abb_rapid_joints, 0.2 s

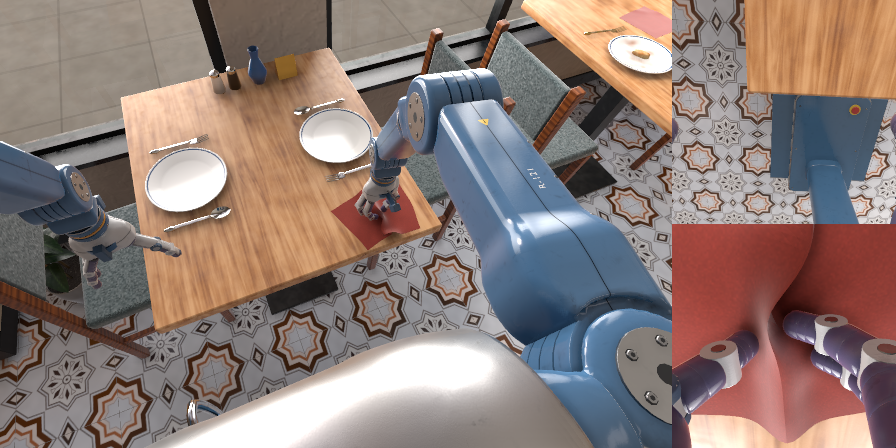R joints 90 12 62 1 -28 -107, 579 -325 767, 0 1 -100, -7 100 1, 23, tips 0 -24 145, 12 8 146, -12 24 146. L joints 124 0 97 0 -26 90, 545 226 946, 0 0 -100, 0 -100 0, 126, tips 0 75 145, 12 -74 147, -12 -74 147. Torso joints 840. Camera 142 -24 1586, 46 -19 -86, -37 -93 1
T_ROB_R: MoveAbsJ [90.5,11.8,61.7,0.9,-28.1,-106.7], vmax, fine, tool0;
T_ROB_R: g_MoveTo 22.6;
T_ROB_R: Set_thumb [0.0,-23.8,145.1];
T_ROB_R: Set_index [11.5,7.8,146.2];
T_ROB_R: Set_middle [-11.5,24.1,146.0];
T_ROB_L: MoveAbsJ [124.3,0.0,97.4,0.0,-26.0,90.0], vmax, fine, tool0;
T_ROB_L: g_MoveTo 126.1;
T_ROB_L: Set_thumb [0.0,75.2,145.4];
T_ROB_L: Set_index [11.5,-74.1,146.5];
T_ROB_L: Set_middle [-11.5,-74.1,146.5];
Set_torso [840.2];

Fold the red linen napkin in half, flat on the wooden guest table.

T_ROB_R: MoveAbsJ [89.8,11.8,60.9,0.9,-28.3,-106.8], vmax, fine, tool0;
T_ROB_R: g_MoveTo 21.4;
T_ROB_R: Set_thumb [0.0,-22.7,145.2];
T_ROB_R: Set_index [11.5,6.8,146.2];
T_ROB_R: Set_middle [-11.5,23.1,146.0];
T_ROB_L: MoveAbsJ [124.2,-0.2,97.1,0.1,-26.2,90.0], vmax, fine, tool0;
